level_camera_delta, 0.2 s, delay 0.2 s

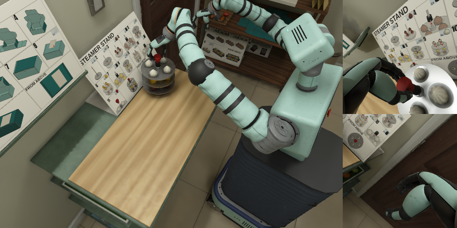R 156 769 1113, 0 100 0, -88 0 47, 43, tips 13 12 104, 20 67 105, 5 68 106. L -53 739 854, -1 100 0, 95 1 32, 27, tips 14 -19 104, 20 -59 105, 6 -59 104. Base. Camera 1795, 1 81 59, 100 -1 0

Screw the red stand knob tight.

R499500500500500500501t500500500i500500500m500499500 L499501499500590499485t500487497i500505499m500504499 B500500500
